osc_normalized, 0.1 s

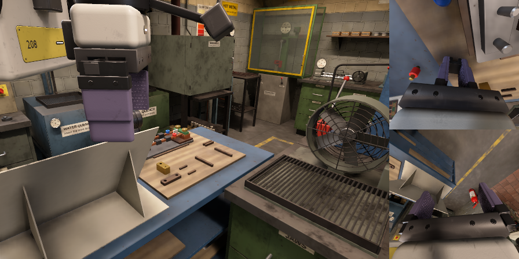R 347 -357 428, 0 0 -100, 0 -100 0, 94. L 212 251 32, 0 0 -100, 98 22 0, 22. Base. Camera 411 -615 510, 5 93 -37, 100 -5 3

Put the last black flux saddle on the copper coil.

[0.000, 0.000, 0.000, 0.000, 0.000, 0.000, -1.00, -0.003, 0.000, 0.050, 0.000, 0.000, 0.000, 0.67, 0.000, 0.000, 0.000]
